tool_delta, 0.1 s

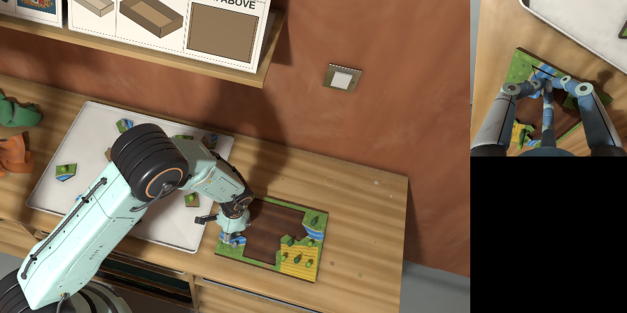R 38 1160 453, 0 100 0, 30 0 95, 12, tips 0 -14 146, 13 7 147, -12 6 146. Base. Camera 1200, 4 85 52, 100 -4 0

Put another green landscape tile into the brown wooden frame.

R501498501500500500488t500515492i479487485m519491488 B500500500
